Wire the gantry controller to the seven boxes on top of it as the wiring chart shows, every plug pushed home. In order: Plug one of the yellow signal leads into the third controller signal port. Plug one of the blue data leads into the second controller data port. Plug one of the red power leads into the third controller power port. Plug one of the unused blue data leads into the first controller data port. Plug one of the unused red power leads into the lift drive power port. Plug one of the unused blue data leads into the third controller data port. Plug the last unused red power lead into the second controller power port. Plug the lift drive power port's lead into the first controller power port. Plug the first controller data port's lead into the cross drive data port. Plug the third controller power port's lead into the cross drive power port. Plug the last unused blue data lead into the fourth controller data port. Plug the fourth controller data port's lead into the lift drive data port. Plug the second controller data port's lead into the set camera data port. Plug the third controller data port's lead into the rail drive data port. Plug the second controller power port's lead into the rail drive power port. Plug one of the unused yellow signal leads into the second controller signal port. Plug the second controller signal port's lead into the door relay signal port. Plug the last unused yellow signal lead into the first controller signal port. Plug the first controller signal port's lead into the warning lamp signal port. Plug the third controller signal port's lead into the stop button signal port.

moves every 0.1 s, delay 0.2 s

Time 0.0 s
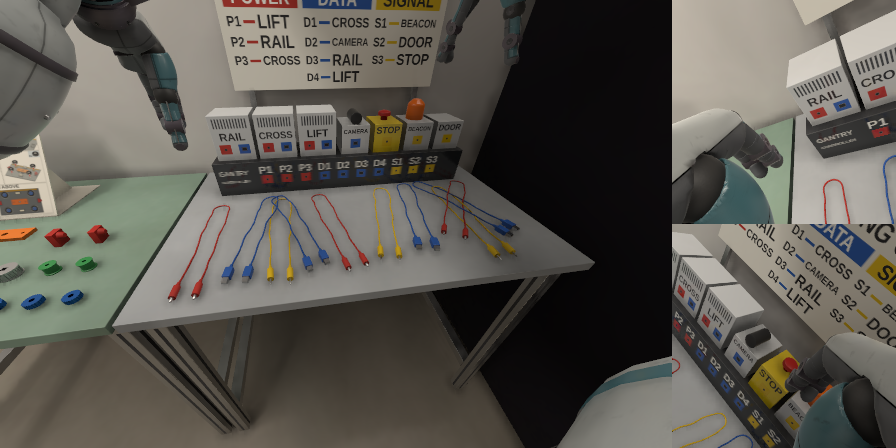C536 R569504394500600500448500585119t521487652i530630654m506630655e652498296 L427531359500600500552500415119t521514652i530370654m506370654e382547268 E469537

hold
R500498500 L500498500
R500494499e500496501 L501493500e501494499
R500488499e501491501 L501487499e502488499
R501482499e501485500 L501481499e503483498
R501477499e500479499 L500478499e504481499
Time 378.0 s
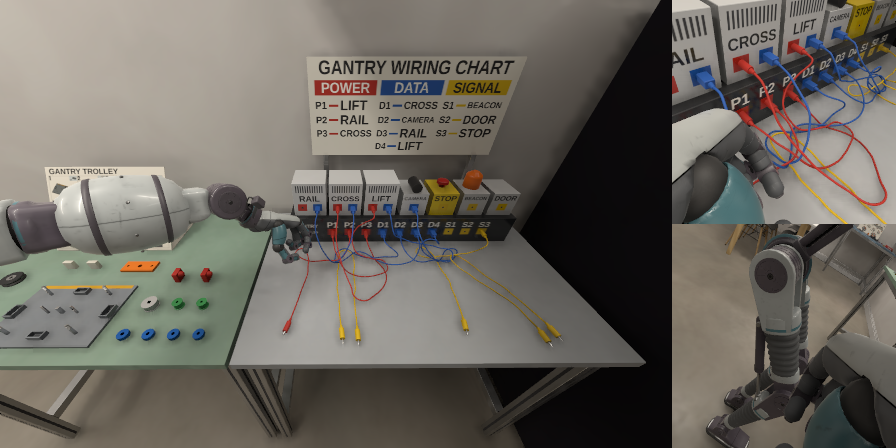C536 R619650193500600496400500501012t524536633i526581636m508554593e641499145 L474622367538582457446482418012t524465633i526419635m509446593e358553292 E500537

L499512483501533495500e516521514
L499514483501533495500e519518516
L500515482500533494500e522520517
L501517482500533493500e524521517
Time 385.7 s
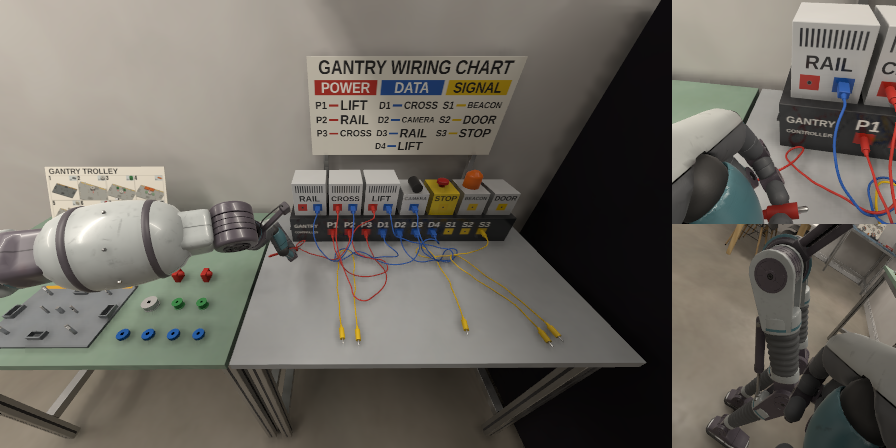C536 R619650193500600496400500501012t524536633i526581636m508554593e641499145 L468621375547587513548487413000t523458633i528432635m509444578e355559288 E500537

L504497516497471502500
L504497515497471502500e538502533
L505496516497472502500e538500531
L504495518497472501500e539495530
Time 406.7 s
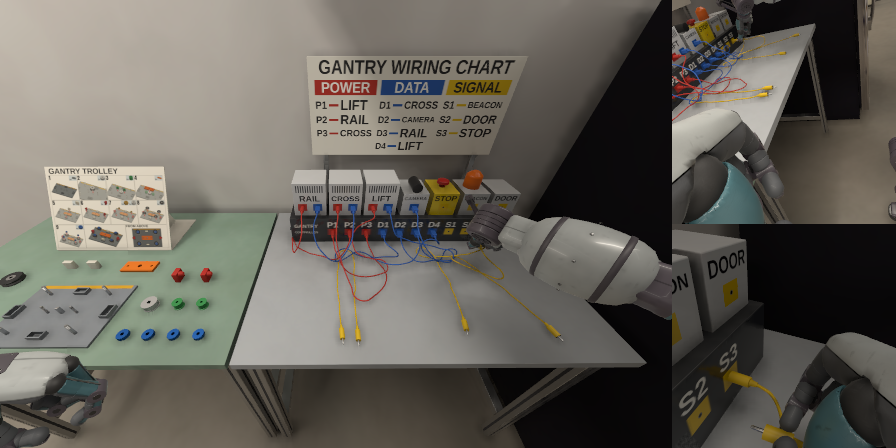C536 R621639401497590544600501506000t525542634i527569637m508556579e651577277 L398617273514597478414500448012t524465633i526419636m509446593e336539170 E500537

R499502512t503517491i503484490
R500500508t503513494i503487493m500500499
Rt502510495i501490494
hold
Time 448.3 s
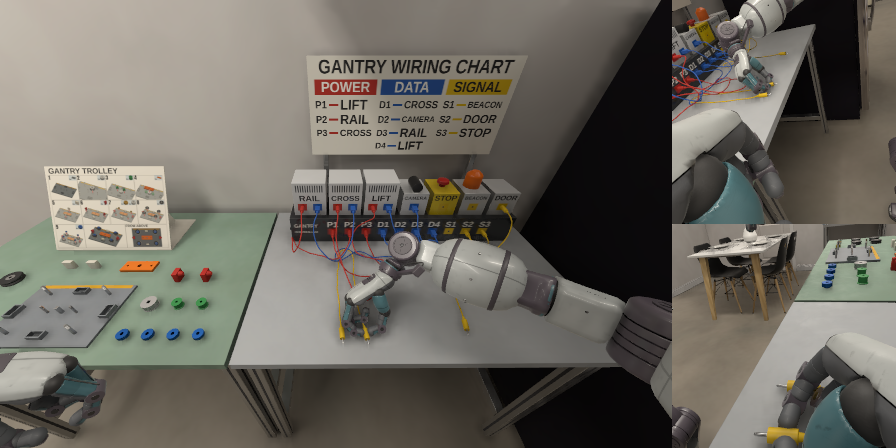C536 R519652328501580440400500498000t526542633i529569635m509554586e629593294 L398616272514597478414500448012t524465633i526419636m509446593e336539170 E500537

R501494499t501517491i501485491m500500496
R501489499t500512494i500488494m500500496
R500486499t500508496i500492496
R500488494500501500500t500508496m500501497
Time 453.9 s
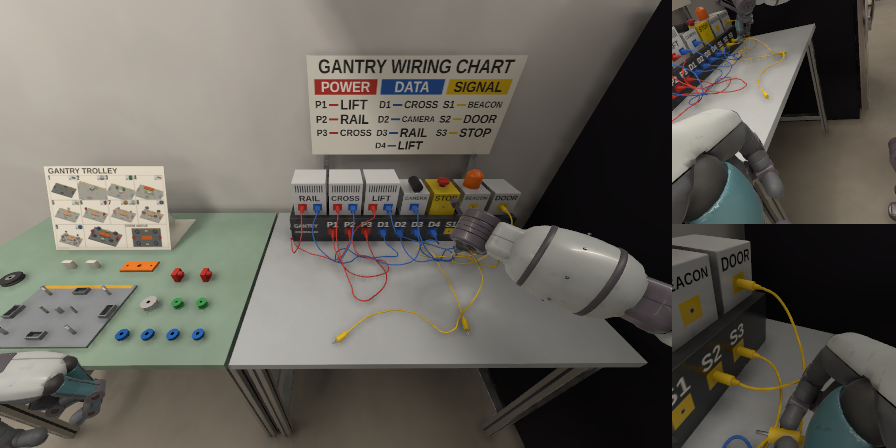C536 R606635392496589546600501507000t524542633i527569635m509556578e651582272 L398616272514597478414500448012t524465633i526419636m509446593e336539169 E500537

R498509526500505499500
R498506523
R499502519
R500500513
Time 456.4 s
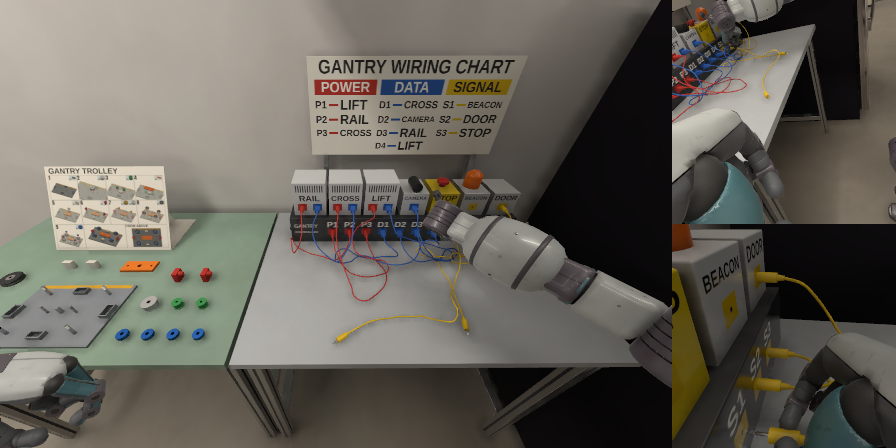C536 R605641412505585552599501489000t524542633i528569635m509556578e634591290 L398616273514597478414500448012t524465633i526419636m509446593e336539170 E500537

R501500507
R502500506
hold
hold
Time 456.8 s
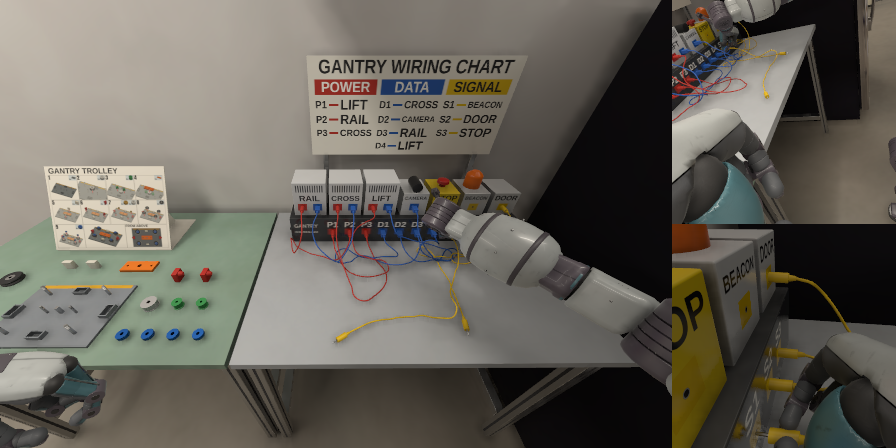C536 R605641415504586552600501490000t524542633i528569635m509556578e633591291 L398616272514597478414500448012t524465633i526419636m509446593e336539170 E500537

hold
hold
R499500501
R499500503
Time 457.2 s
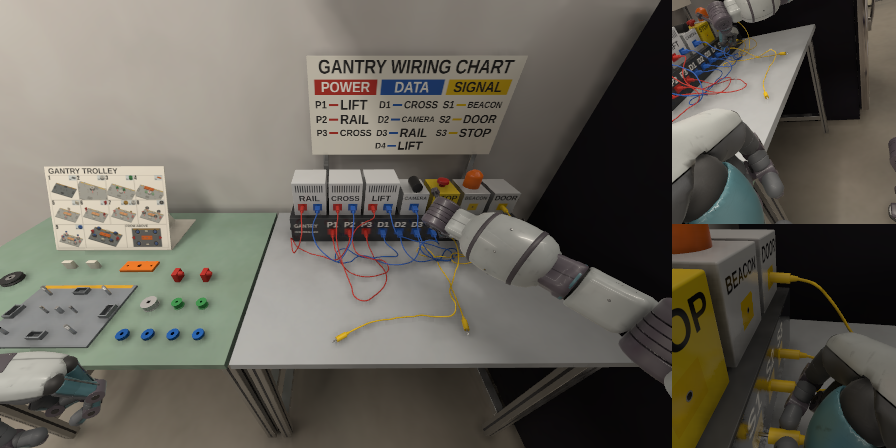C536 R605641415504585552600501490000t524542633i528569635m509556578e633591291 L398616273514597478414500448012t524465633i526419636m509446593e336539170 E500537

R499499505t501509496
R498499506t502511495i502490494
R498500507t502512494i502488493
R499500507t502514493i502486492
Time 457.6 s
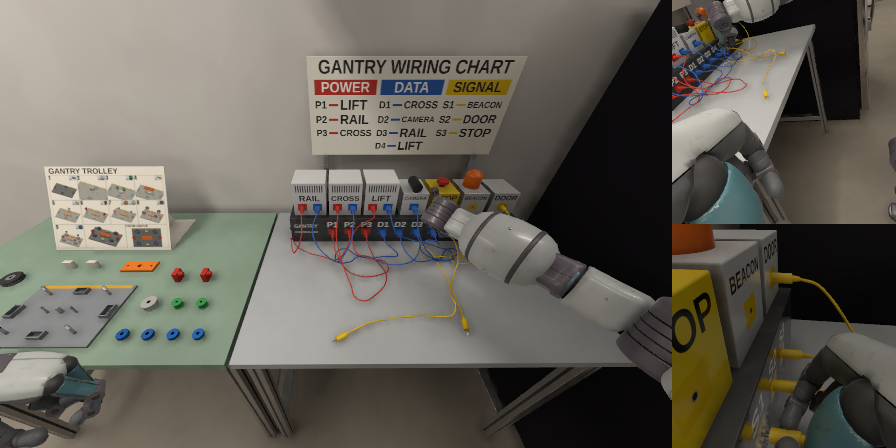C536 R605641416504585552600501490000t524542633i528570635m509556578e632591292 L398616273514597478414500448012t524465633i526419636m509446593e336539170 E500537

R499500508t503515492i502484490
R499500509t504517491i503483489
R499500510
R499500510
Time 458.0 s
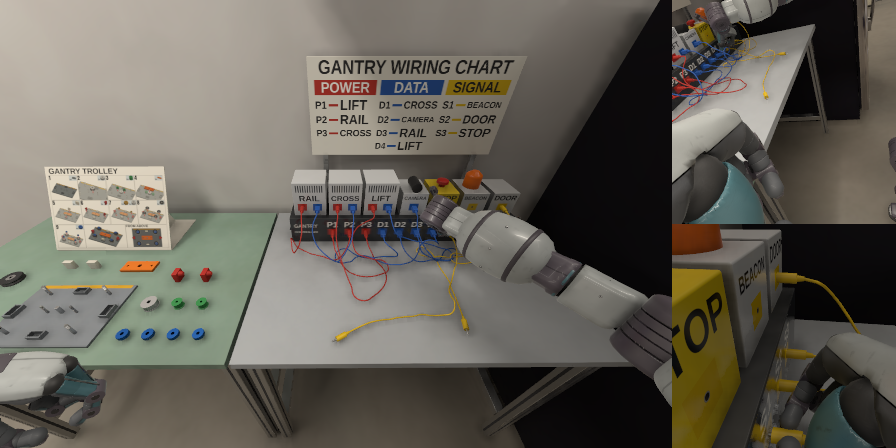C536 R605641418504586552600501490000t522543632i527570636m509556578e631591294 L398616273514597478414501448012t524465633i526419636m509446593e336539170 E500537

R499499510
hold
hold
hold
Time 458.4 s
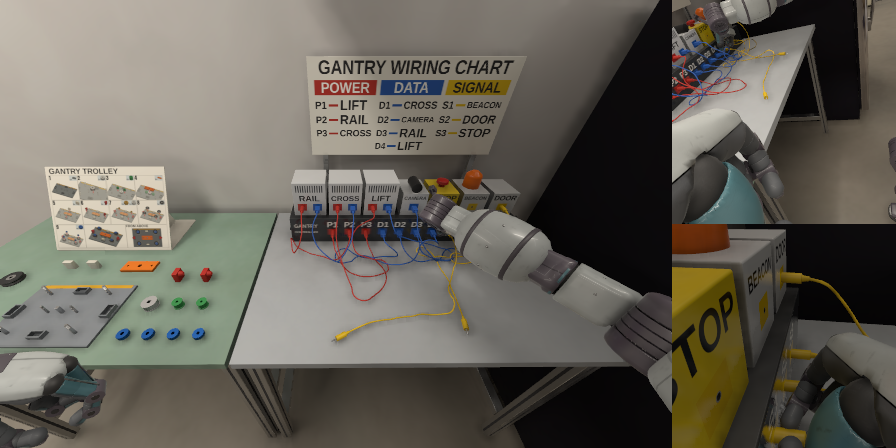C536 R605641420505586552600501490000t521544632i527571636m509556578e629592295 L398616273514597478414501448012t524465633i526419636m509446593e336539170 E500537

hold
R499499506t503509496i502490494
R500499505t500501500i500499500
Rt500499500i500501500
hold
R499500504t501498500i500501500
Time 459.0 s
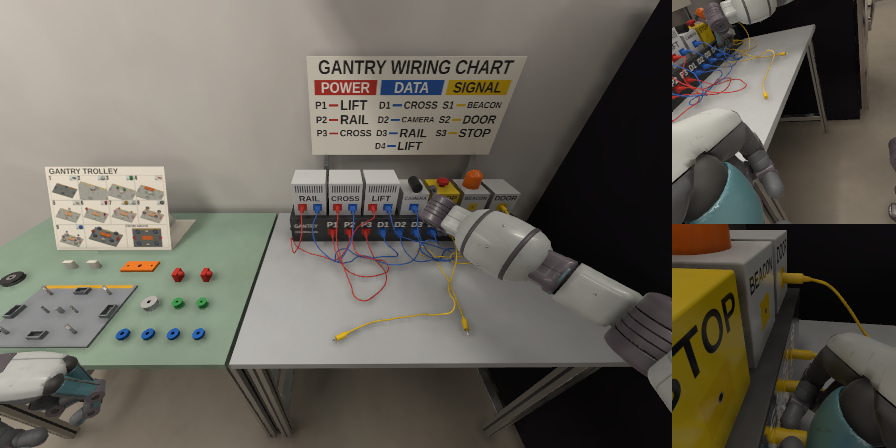C536 R605641420505585552600501490000t520544632i527571636m509556578e629591295 L398616273514597478414501448012t524465633i526419636m509446593e336539170 E500537

Ri500501500
Rt500494501i499505500
Rt502491501i499509500m500499506
Rt503490502i499510500m500497509
Rt504490502i499508500m500499510
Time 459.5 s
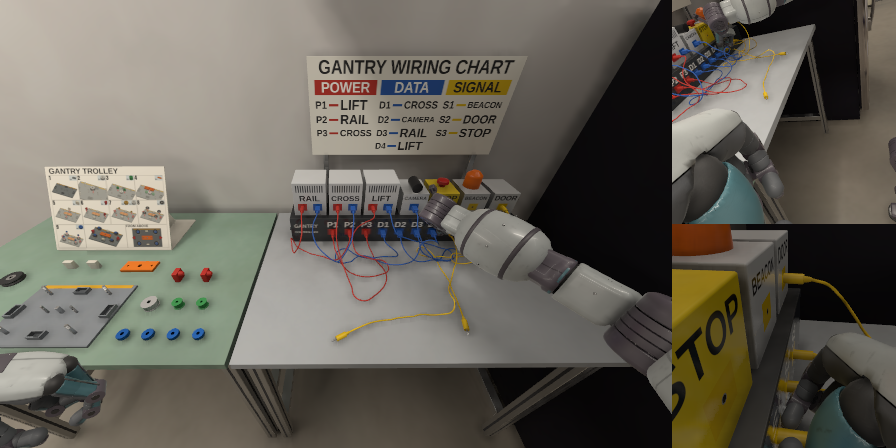C536 R605641420504585552600501490003t521542631i527574635m509556578e629591295 L398616273514597478414501448012t524465633i526419636m509446593e336539170 E500537

Rt504491502m500500508
Rt502498502i500498500m500501506
Rt502502500i501493498m500500502
Rt502509497i502487495m500500497
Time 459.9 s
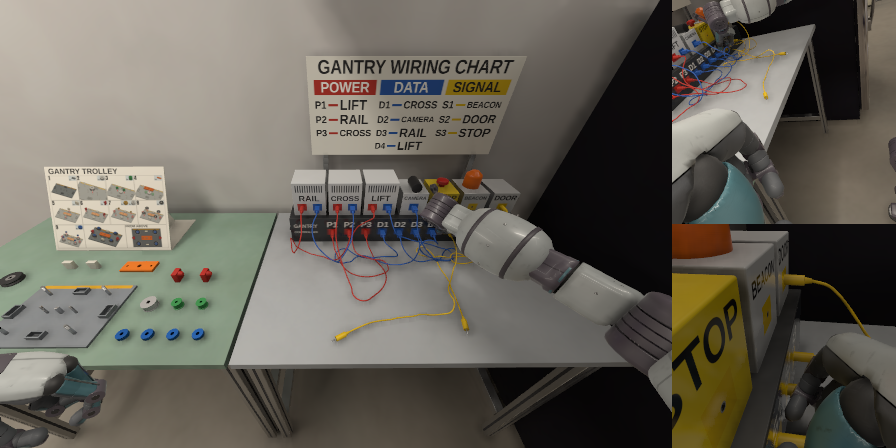C536 R605641420504585552600501490012t523537632i526583635m509554590e629591294 L398616273514597478414500448012t524465633i526419636m509446593e336539170 E500537

Rt503514494i503483492
Rt503511496i502488495m500500496
R499498500t502507498i501493498m500500496
R500495496t502504499i501496499m500500497
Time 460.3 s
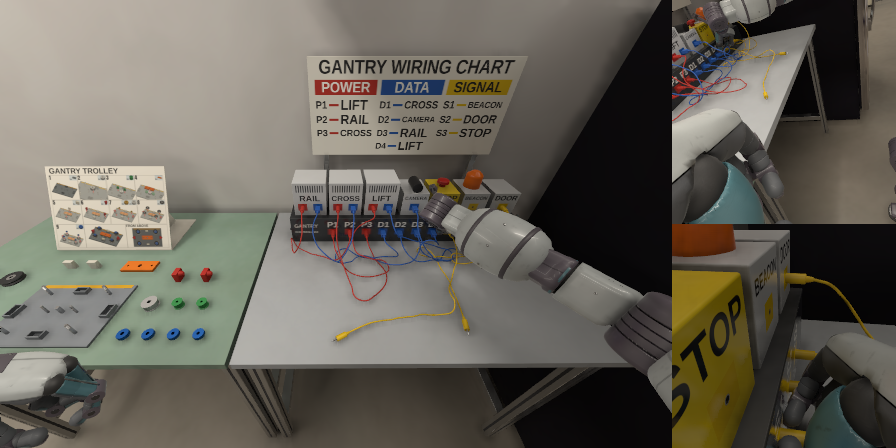C536 R605641420504585552600501491001t523543630i527574632m509554588e629591295 L398616273514597478414501448012t524465633i526419636m509446593e336539170 E500537

R500491487t500501499i500499499m500500501
R499488477t499502499i500498499m500500503
R498490467500499500500t499496501i499505501m500500504e521495481
R494491461500497500500t500495502i499504502e524494477
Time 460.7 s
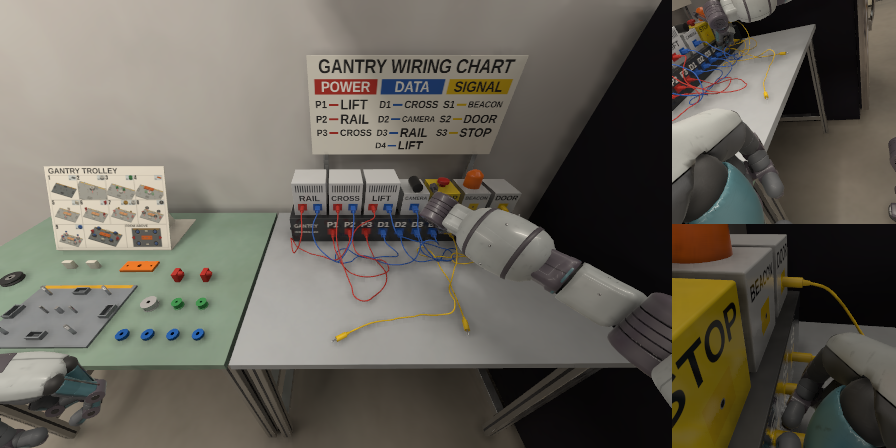C536 R605638416504585552600501490000t524546630i528571632m509554586e633591291 L398616272514597478414500448012t524465633i526419636m509446593e336539169 E500537

R486487458500491500500t501491503i499508503m500500503e528492472
R476482458500484500500i499506502m500500503e529489470
R467479460500477500500e528486470
R460479462500473500500m500500502e526484471
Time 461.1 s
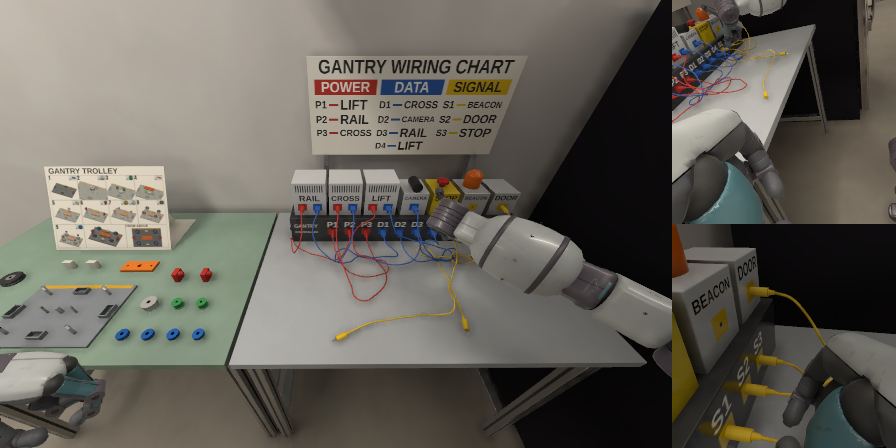C536 R600632401500585553600500499007t524539632i526578634m509554590e644587280 L398616272514597478414501448012t524465633i526419636m509446593e336539169 E500537

R456479462500470501500t500499500e525482471
R454479462501468501500e524480470
R455485462501467502500e523481469
R455490463501466502500e520482470
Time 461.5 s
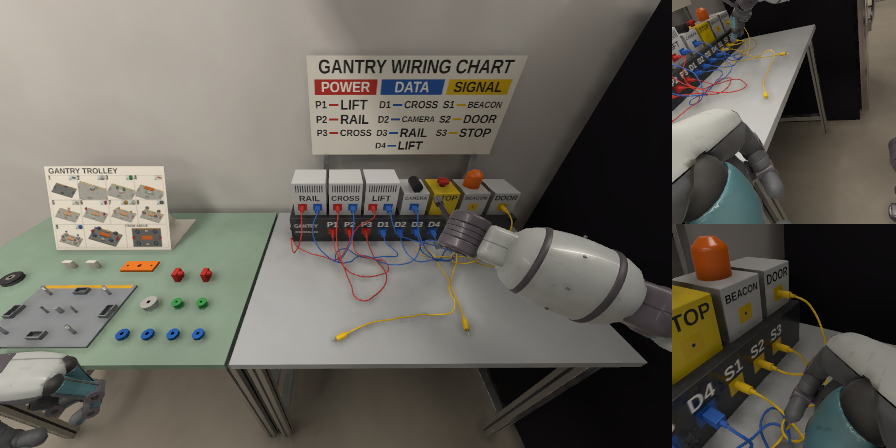C536 R583623384480584550593499537011t524536633i526580635m509554592e654580269 L398616272514597478414501448012t524465633i526419636m509446593e336539170 E500537

R455497464500466502500e517485473
R454499466500466503500e512486478
R453504467500466503500e510489482
R453505467501466503500e508491486
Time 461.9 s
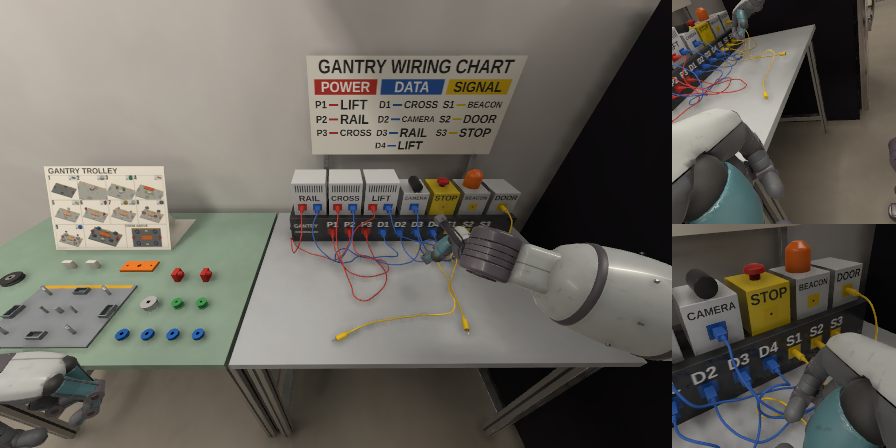C536 R565620370461584539570499571011t524536633i526580635m509554593e660575261 L398616272514597478414501448012t524465633i526419636m509446593e336539170 E500537

R454509466500466503500
R454512466500467503500
R453516467500467503500
R452521468500468503500
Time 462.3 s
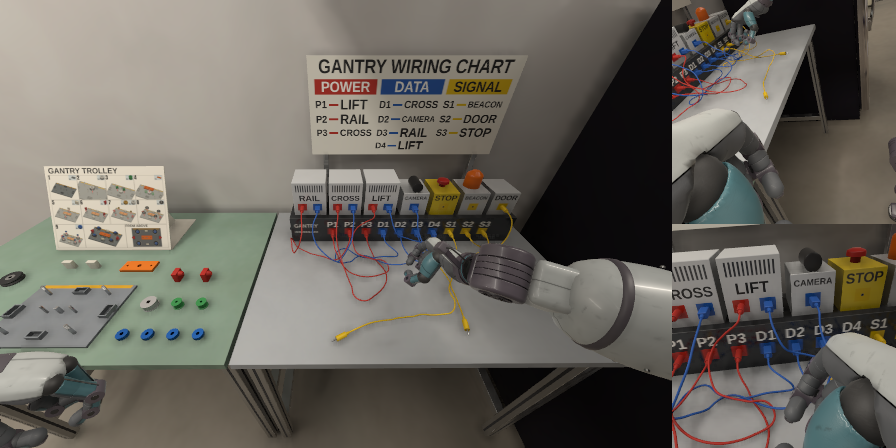C536 R543623353445583513524500597011t524536633i526580635m509554593e663573256 L398616272514597478414501448012t524465633i526419636m509446593e336539170 E500537

R455523471500469503500e491505518
R459525474499472503500e488505523
R467527480499476502500
R475528485499481502500
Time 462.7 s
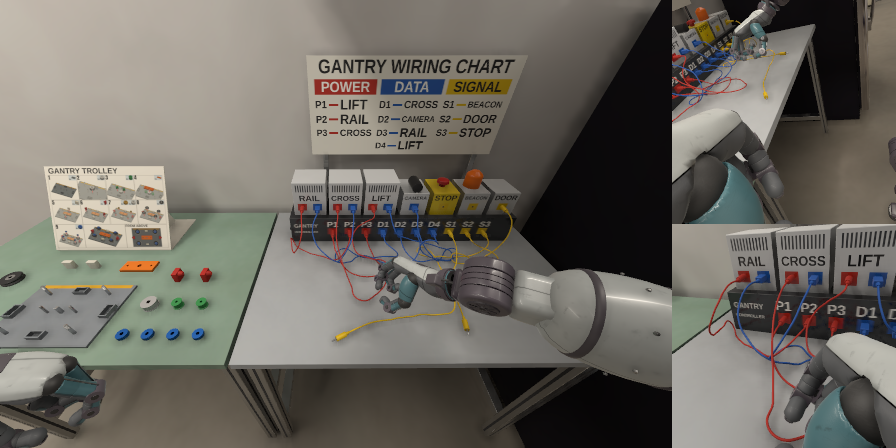C536 R524632339443581488479500598011t524536633i526580635m509554593e659576263 L398616272514597478414500448012t524465633i526419636m509446593e336539170 E500537

R484522492500487501500
R491515496500493501500
R495507499
R498502499
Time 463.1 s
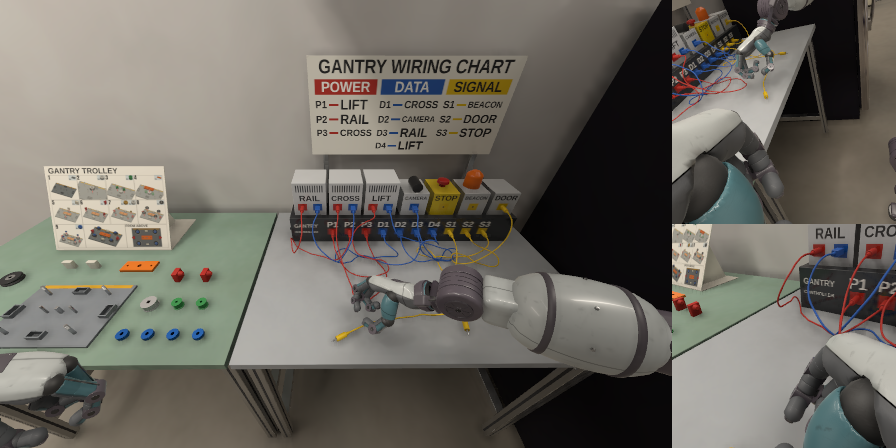C536 R514642333446580474456500590011t524536633i526580635m509554593e654579269 L398616272514597478414500448012t524465633i526419636m509446593e336539170 E500537

hold
hold
R496501497
R490502494500499500500
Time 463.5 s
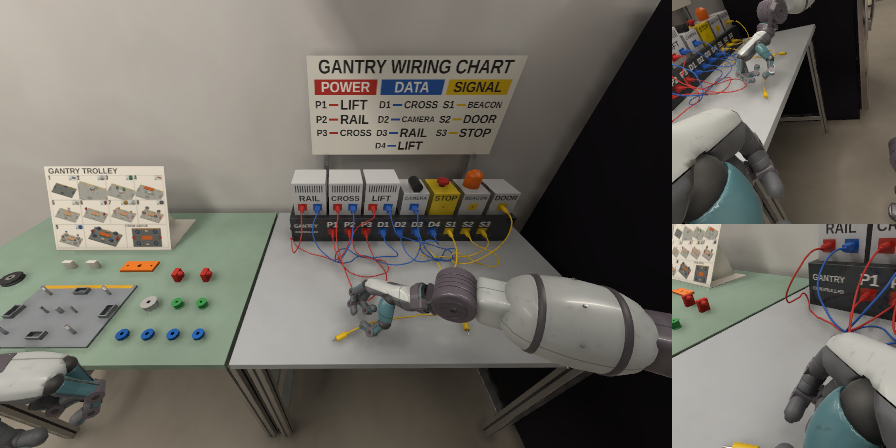C536 R513643333446580473455500590011t524536633i526580635m509554593e654579269 L398616272514597478414500448012t524465633i526419636m509446593e336539170 E500537

R483504489500498499500
R479507487
R481512489500499500500
R486517493e491512506
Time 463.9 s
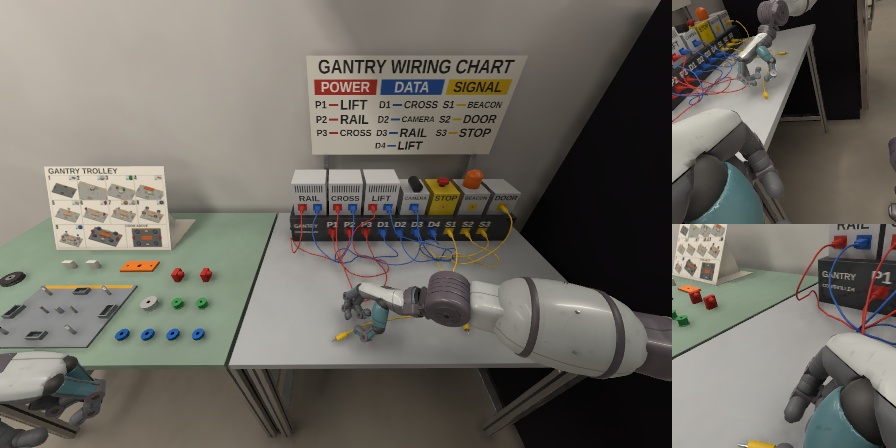C536 R507644328447580472454501589011t524536633i526580635m509554593e651584272 L398616272514597478414500448012t524465633i526419636m509446593e336539170 E500537

R492518496
R496515498
R499511499
R500507500
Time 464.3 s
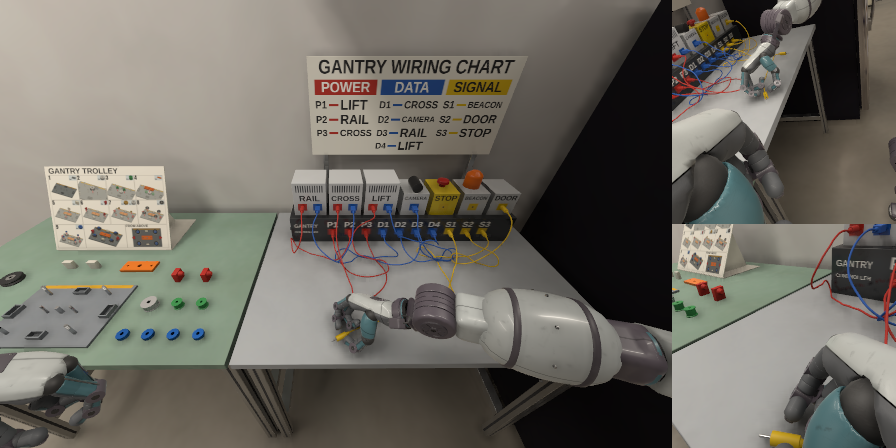C536 R503651326447580472453501588011t524536633i526580635m509554593e649587273 L398616273514597478414500448012t524465633i526419636m509446593e336539170 E500537

hold
hold
Rt499499501i500501501
hold
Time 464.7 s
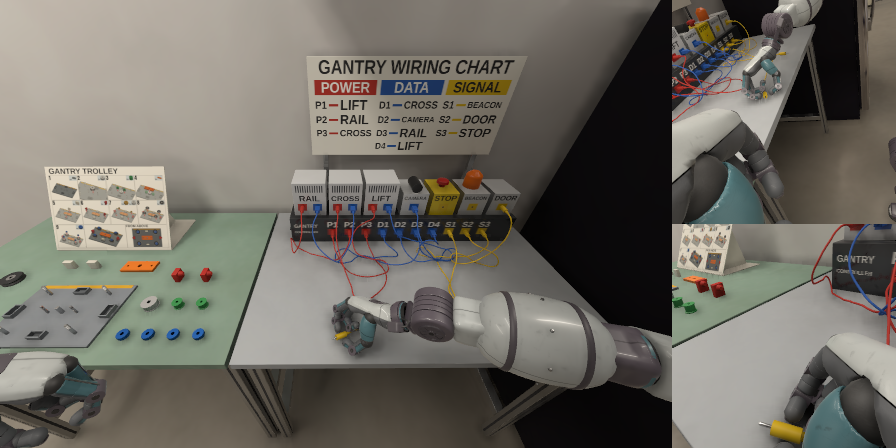C536 R503652326447580472453500588011t525536632i526580635m509554593e648589273 L398616273514597478414501448012t524465633i526419636m509446593e336539170 E500537

Rt499501501i500499501
Rt499504501i500496501
R501502500i500495500
Rt499504500i500495500
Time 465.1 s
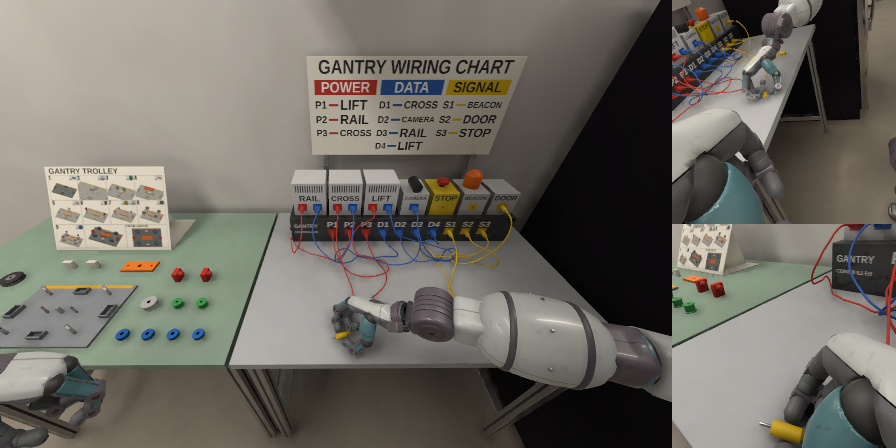C536 R503652326447580472453500588010t525537633i526579635m509554593e648589273 L398616273514597478414500448012t524465633i526419636m509446593e336539170 E500537

Ri501495500
Ri501495500
Rt499502500i501495500
Rt498503500i500495500
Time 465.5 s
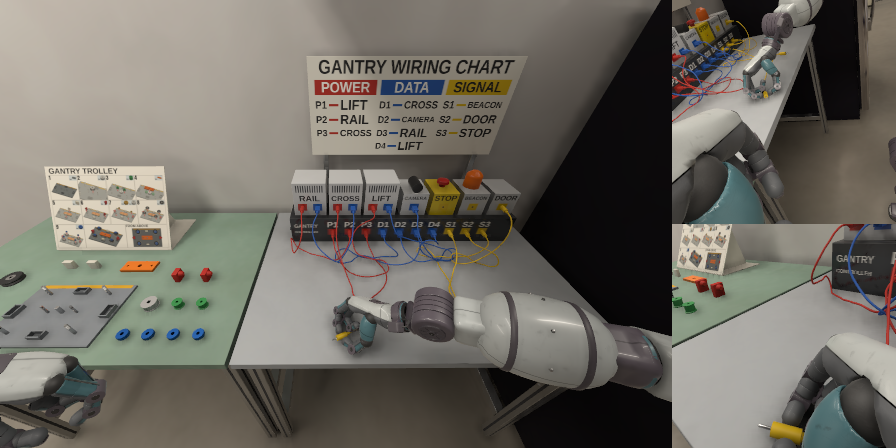C536 R503652326447580472453500588004t526540633i527574635m509554593e648589273 L398616273514597478414501448012t524465633i526419636m509446593e336539170 E500537

Rt499502499i500497498
Rt500510496i502490495m500500497
Rt501517492i503484491m500499496
Rt501519491i503483490
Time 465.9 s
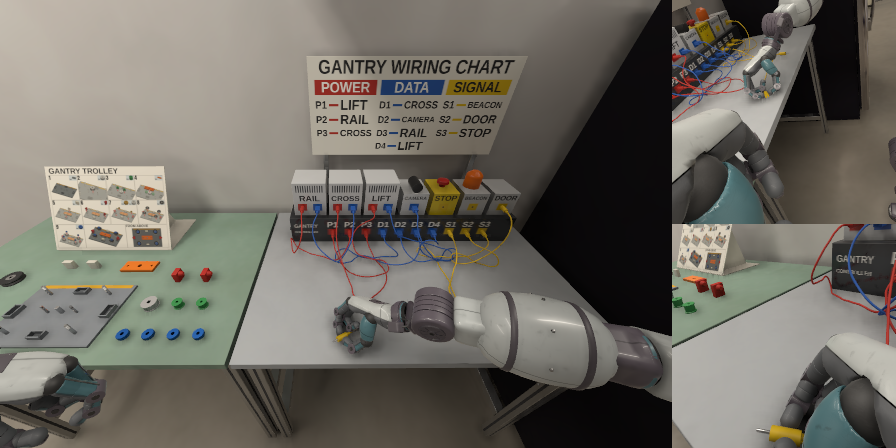C536 R503652326447580472453500588001t526541633i527570635m509554592e648589273 L398616273514597478414501448012t524465633i526419636m509446593e336539170 E500537

Rm500500496
Ri499485491m500500496
Rm500500496
R500500501i501484491m500500496
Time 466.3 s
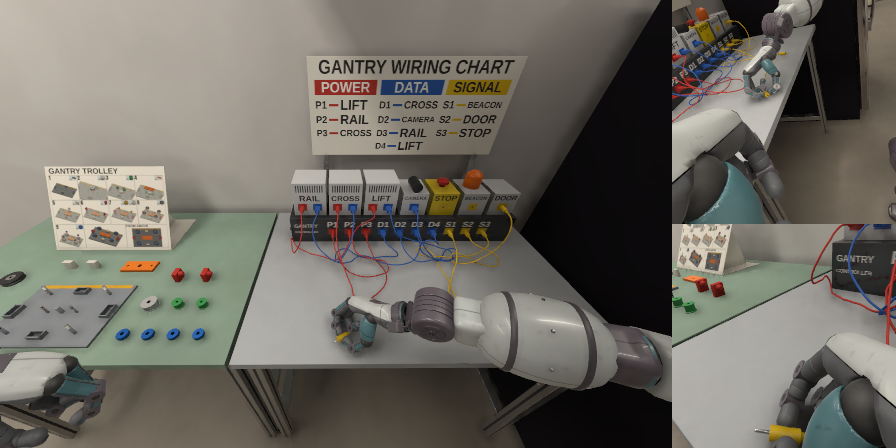C536 R503652326447580472453500589000t525542633i530568634m509554587e648589273 L398616273514597478414501448012t524465633i526419636m509446593e336539170 E500537

R500497501
R501493500m500500496
R501488500t502515493i502487493m500500496
R501485500t502511495i501491495
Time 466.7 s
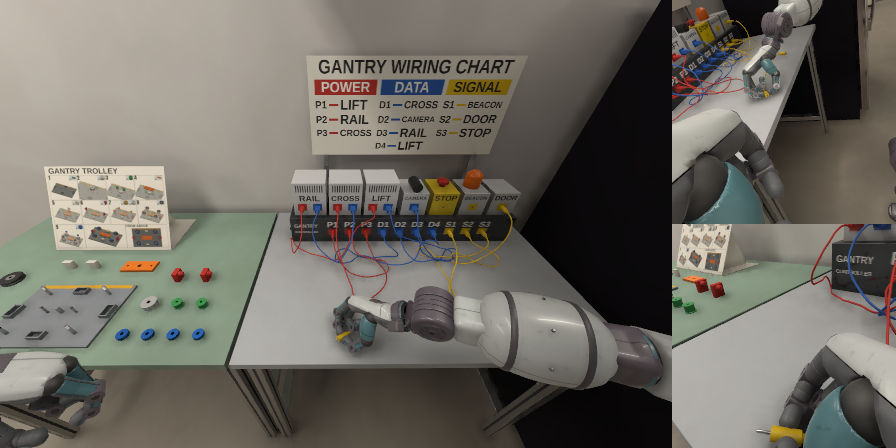C536 R503651326447580472454500589000t524542633i529568634m509554582e649588273 L398616272514597478414500448012t524465633i526419636m509446593e336539170 E500537

R503484502500502500500t501508497i499493497m500501497
R508483505500506500500m500502498
R515476509500512500500i500493496
R524470512500517499500
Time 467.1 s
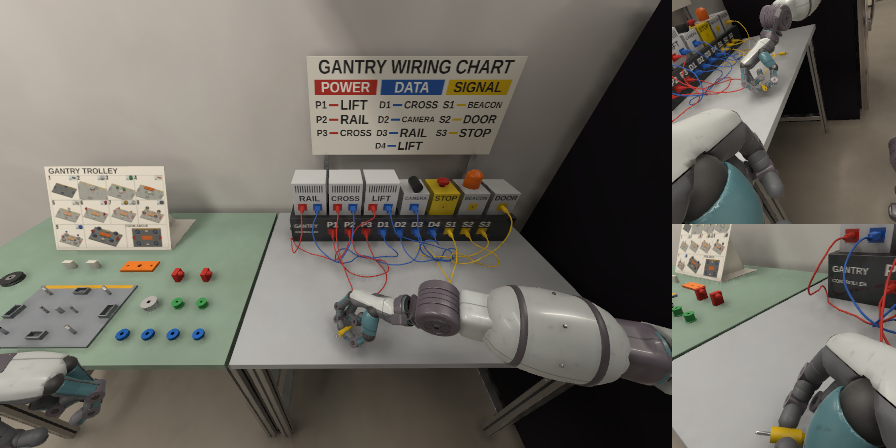C536 R505645327446580473456500590000t524542633i528569635m509554579e650586272 L398616273514597478414501448012t524465633i526419636m509446593e336539170 E500537

R534470518500521498500t502510496i502491495m500500501e516486479
R542474523499523497500t502512495i502489495e516483480
R548478525498525497500t502513493i502488493e515483479
R550482525498526497500t503515493i503486492e513485481
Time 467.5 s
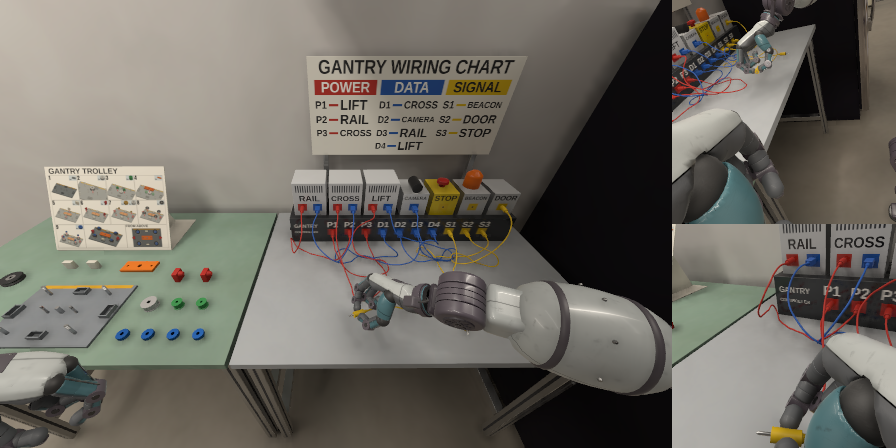C536 R516634334443581487480501598000t523542633i527569635m509556578e655583265 L398616273514597478414501448012t524465633i526419636m509446593e336539170 E500537

R552486526498526496500t502517492i503485491e510486485
R552489526497526496500t503518491i504483490e508488489
R553490529496527496500e505490494
R553491531496528496500e502492500
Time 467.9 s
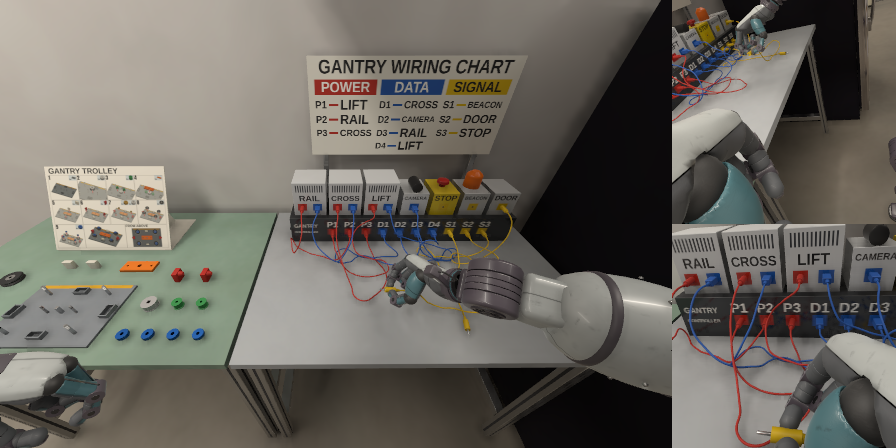C536 R537627346445583505517505598000t523542633i528569635m509556579e661576257 L398616272514597478414501448012t524465633i526419636m509446593e336539170 E500537

R555492535496528496500
R557494537495528497500
R558496535495528497500
R558496531495528498500
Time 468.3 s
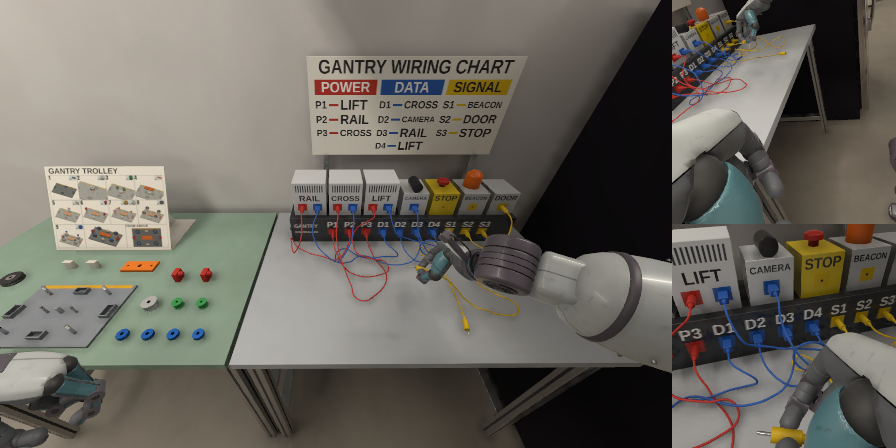C536 R563623362455586522558510581000t523542633i527568635m509556579e663572256 L398616273514597478414501448012t524465633i526419636m509446593e336539170 E500537

R558497530494528498500e496498512
R557497530494528498500e494498516
R554496531495528499500e491501520
R552495530495528500500
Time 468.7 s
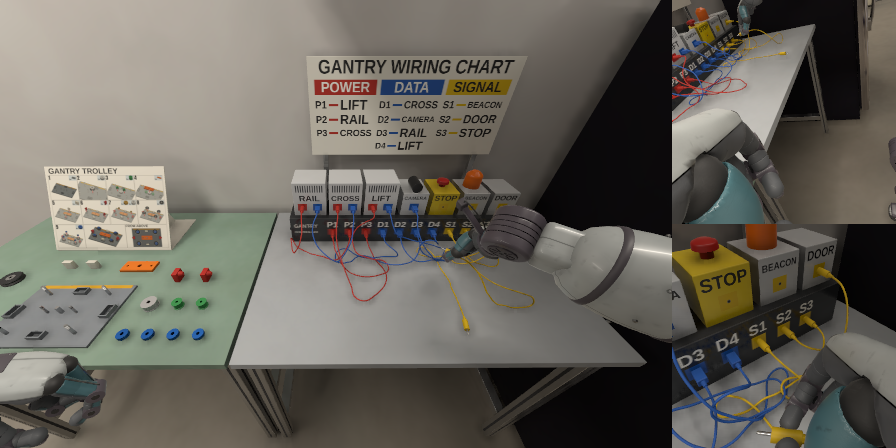C536 R588621375466589531585515551000t523542633i527568635m509556579e661571260 L398616273514597478414500448012t524465633i526419636m509446593e336539170 E500537

R551494529495527500500
R549494527496526500500
R544495528496524501500
R536497530497522501500e483502530
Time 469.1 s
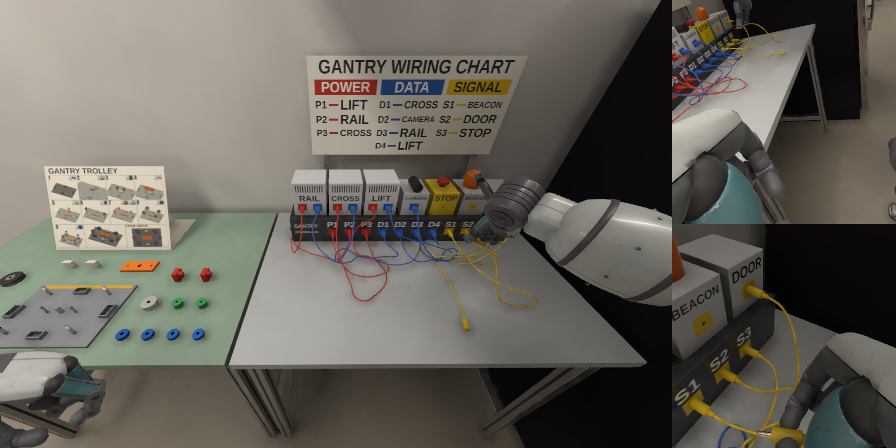C536 R607619386476590536597518518000t523542633i527568635m509556579e658572266 L398616273514597478414500448012t524465633i526419636m509446593e336539170 E500537

R523500533498518500500
R511502536499514499500
R502503534499510499500
R498503530500507499500
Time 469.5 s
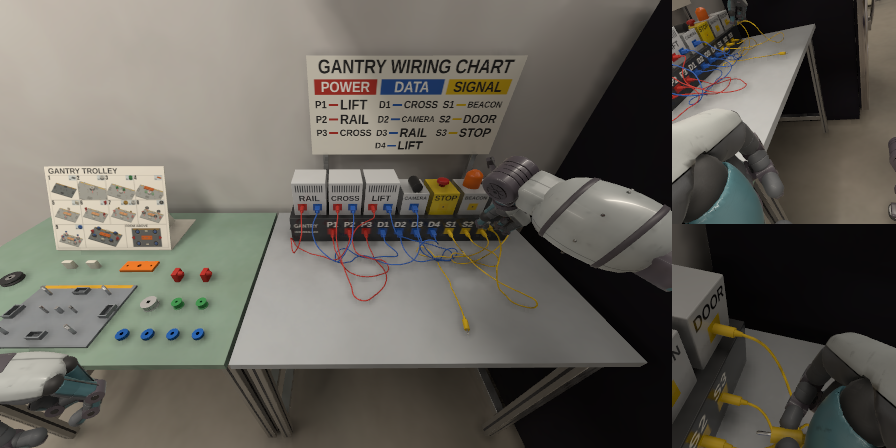C536 R621618399485591538597520489000t523542633i527568635m509556579e652574277 L398616272514597478414500448012t524465633i526419636m509446593e336539170 E500537

R498501526
R499500521e486498517
R499501515
R500501510
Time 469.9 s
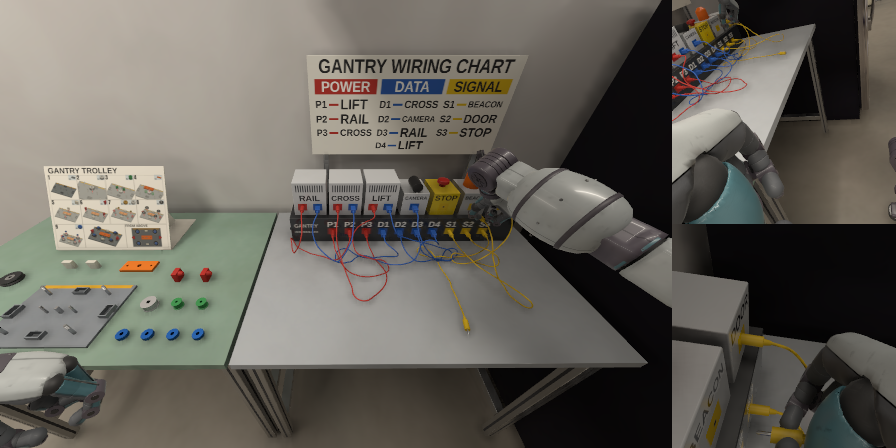C536 R621619412489592538596520481000t523542633i527568635m509556579e641576290 L398616272514597478414500448012t524465633i526419636m509446593e336539170 E500537

Rt503517491i503485491
Rt502513494i502489494m500501499
Rt501509496i501493496m500501498
Rt501508496i501493496m500500499
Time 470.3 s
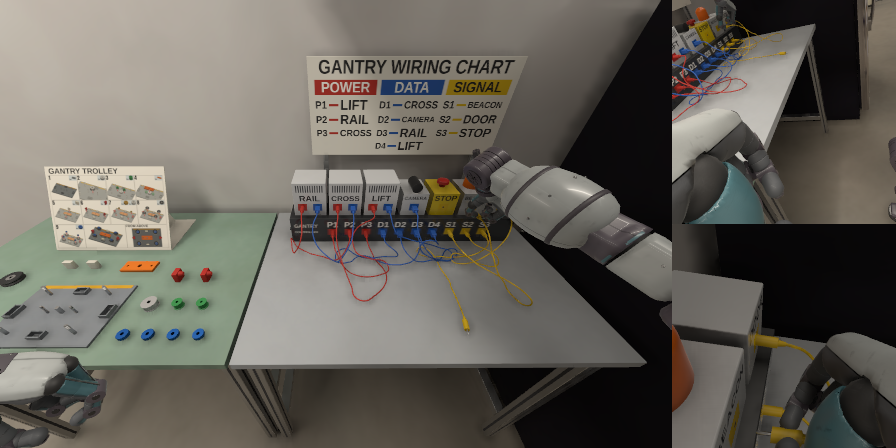C536 R621619415489592538596520481000t523542633i528568635m509556579e639576292 L398616273514597478414500448012t524465633i526419636m509446593e336539170 E500537

R500500501
R500499504502500500500m500500501
R501498506504498500500
R502497507504497500500
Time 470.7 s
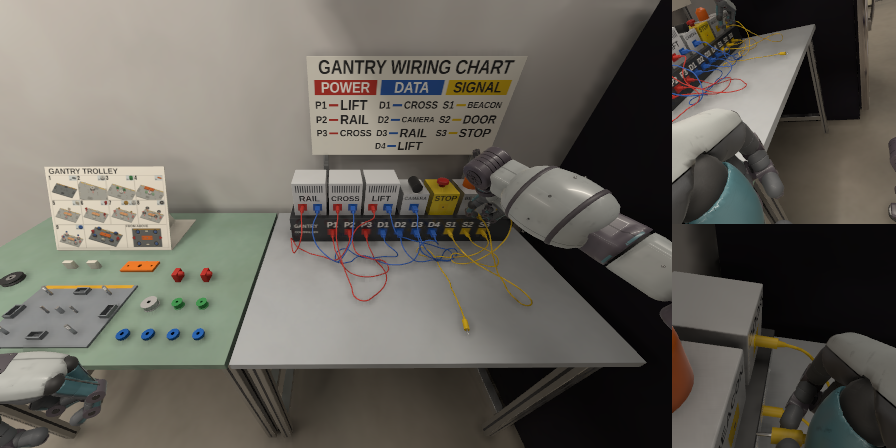C536 R621619415489591539596520481000t522542633i527569635m509556578e639576292 L398616273514597478414500448012t524465633i526419636m509446593e336539170 E500537

R502496508504498500500
R500498508503499500500
R500500507
R500500507
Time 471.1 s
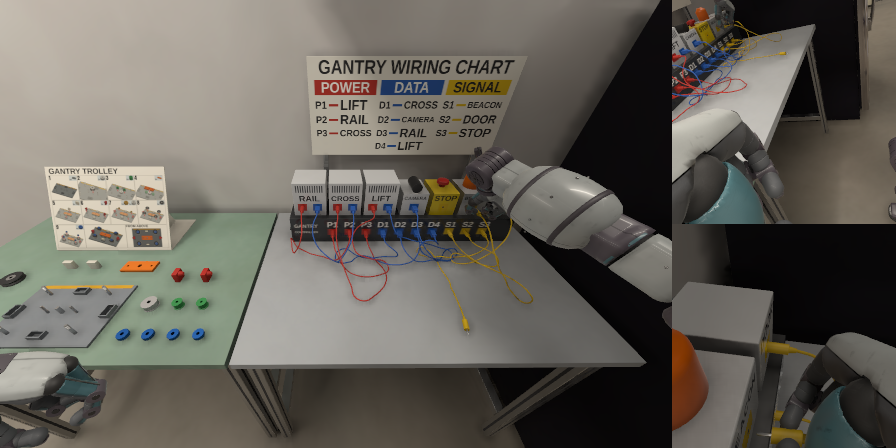C536 R621618419488589544597521485001t522542633i527569635m509556578e639576292 L398616273514597478414500448012t524465633i526419636m509446593e336539170 E500537

R500499506
R499500504
R499500503t503510496i502490495
Rt504512495i502489494
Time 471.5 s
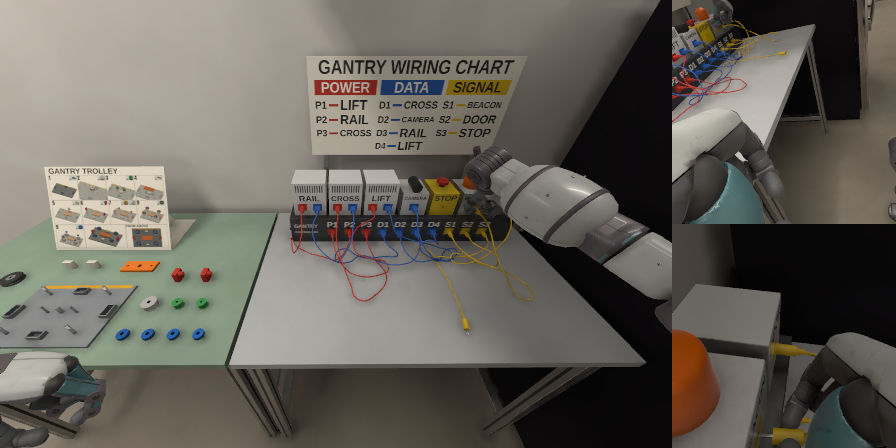C536 R621618421488589544597520486001t521542633i527569635m509556578e638576293 L398616273514597478414501448012t524465633i526419636m509446593e336539170 E500537

Rt504514494i502487493
Rt505516492i503485491
R499500500t505518491i503483490
R499501498
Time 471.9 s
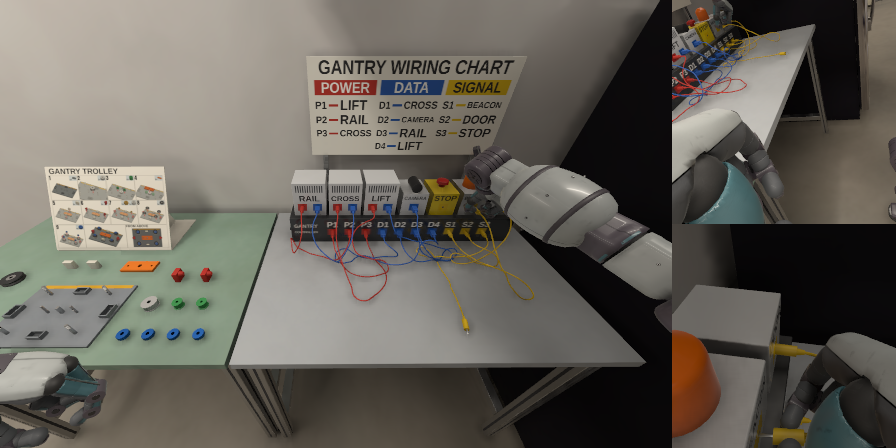C536 R621618421488589544597520486000t521542633i527569634m509556578e638576293 L398616273514597478414501448012t524465633i526419636m509446593e336539170 E500537

R499501498
R500502497t504517492i501486492
R502501497t504513494i500490495m500500499
R502502499t503509496i499493497
